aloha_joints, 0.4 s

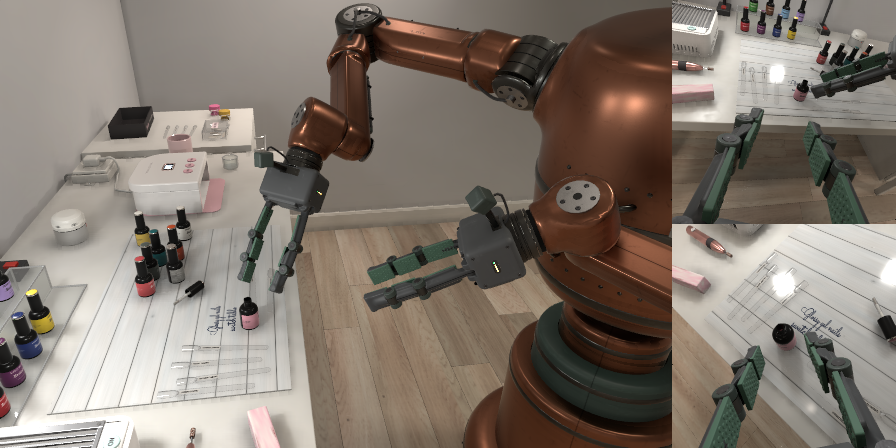R joints -32 95 18 132 47 -36 -129, 550 -465 75, 65 9 -75, 14 -99 0, 50. L joints 75 26 -79 120 13 -54 66, 523 -255 129, 44 -77 -47, -87 -50 0, 50. Torso joints 258. Camera 1014 41 532, -70 -54 -48, -61 79 0
[1.305, 0.454, -1.380, 2.090, 0.225, -0.945, 1.147, 0.36, -0.561, 1.652, 0.308, 2.310, 0.818, -0.626, -2.252, 0.36, 0.258]

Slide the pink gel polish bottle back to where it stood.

[1.307, 0.454, -1.379, 2.090, 0.227, -0.945, 1.147, 0.36, -0.190, 1.759, -0.162, 2.242, 0.701, -0.536, -2.092, 0.36, 0.258]
